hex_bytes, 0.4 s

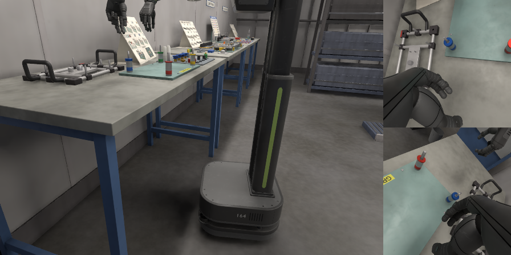R -205 16 1321, 3 96 26, -27 26 -93, 37, tips 12 15 104, 20 64 105, 5 65 105, -8 34 56, -18 33 50. L -253 12 966, 25 85 -46, 48 -52 -71, 38, tips 13 -14 104, 20 -65 105, 5 -65 105, -8 -34 56, -18 -32 50. Base. Camera 1071, 1 39 92, 100 -3 0

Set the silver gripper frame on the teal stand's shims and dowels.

51347A92B99058F6BF8758008008008008008008008008008008008008008008007825AD7926485F2A72885800800800800800800800800800800800800800800800800800800
